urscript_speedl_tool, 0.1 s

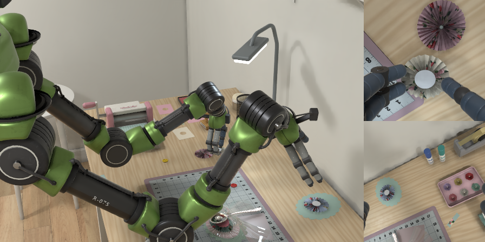R 280 672 1076, 56 82 11, -5 17 -98, 126, tips 0 -75 146, 12 74 147, -12 74 147. L 94 939 1591, -1 100 0, 44 1 90, 40, tips 0 28 144, 12 -29 146, -12 -29 146. Camera 993, -2 46 89, 100 3 0

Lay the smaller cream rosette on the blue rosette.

speedl(in_tool([0.000, 0.000, 0.000, 0.00, 0.00, 0.00]), a=5) # right
rq_move(0) # right
set_thumb([0.000, 0.000, 0.000]) # right
set_index([0.000, 0.000, 0.000]) # right
set_middle([0.000, 0.000, 0.000]) # right
speedl(in_tool([-0.228, -0.054, -0.006, 0.02, -0.02, 0.45]), a=5) # left
rq_move(205) # left
set_thumb([0.000, 0.000, 0.000]) # left
set_index([0.000, 0.000, 0.000]) # left
set_middle([0.000, 0.000, 0.000]) # left
